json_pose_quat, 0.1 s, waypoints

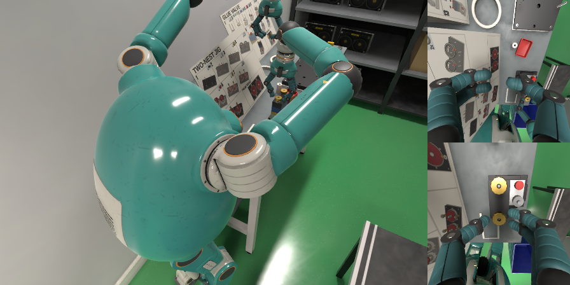R 475 72 992, -1 1 -100, 42 -91 -1, 32, tips 0 -25 145, 12 23 146, -12 24 146. L 587 263 1111, -2 0 -100, 37 -93 0, 22, tips 0 20 129, 12 -19 130, -12 -19 130. Base. Camera -222 -502 1619, 40 59 -70, 80 -60 -4
{"right": {"position": [0.475, 0.072, 0.992], "rotation": [0.007, -0.977, -0.213, 0.005], "gripper": 0.032, "thumb": [0.000, -0.025, 0.145], "index": [0.012, 0.023, 0.146], "middle": [-0.012, 0.024, 0.146]}, "left": {"position": [0.587, 0.263, 1.111], "rotation": [0.000, -0.982, -0.189, 0.008], "gripper": 0.022, "thumb": [0.000, 0.020, 0.129], "index": [0.012, -0.019, 0.130], "middle": [-0.012, -0.019, 0.130]}, "base": [0.000, 0.000, 0.000]}

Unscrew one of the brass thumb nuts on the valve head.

{"right": {"position": [0.476, 0.073, 0.986], "rotation": [0.007, -1.000, 0.008, 0.003], "gripper": 0.031, "index": [0.012, 0.024, 0.146], "middle": [-0.012, 0.025, 0.146]}, "left": {"index": [0.012, -0.018, 0.130], "middle": [-0.012, -0.018, 0.130]}, "base": [-0.001, 0.000, 0.000]}
